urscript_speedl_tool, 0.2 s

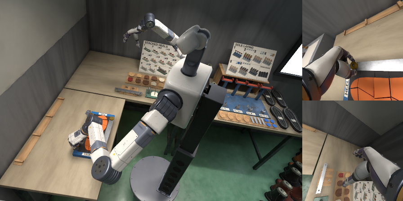R -38 634 1244, 0 100 0, -90 0 44, 96, tips 15 -12 123, 21 106 124, 4 106 125, -13 107 122, -28 104 102. L -282 1012 625, 0 100 0, 93 0 36, 13, tips 12 -27 125, 18 -66 125, 6 -44 69, -10 -41 62, -21 -40 56. Camera 1066, 11 68 73, 99 -16 0

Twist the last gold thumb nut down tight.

speedl(in_tool([0.000, 0.000, 0.000, 0.00, 0.00, 0.00]), a=5) # right
rq_move(0) # right
set_thumb([0.000, 0.000, 0.000]) # right
set_index([0.000, 0.000, 0.000]) # right
set_middle([0.000, 0.000, 0.000]) # right
set_ring([0.000, 0.000, 0.000]) # right
set_little([0.000, 0.000, 0.000]) # right
speedl(in_tool([0.000, 0.000, 0.000, 0.00, 0.00, 0.00]), a=5) # left
rq_move(255) # left
set_thumb([-0.013, -0.011, 0.000]) # left
set_index([0.011, 0.012, -0.004]) # left
set_middle([0.000, 0.000, 0.000]) # left
set_ring([0.000, 0.000, 0.000]) # left
set_little([0.000, 0.000, 0.000]) # left
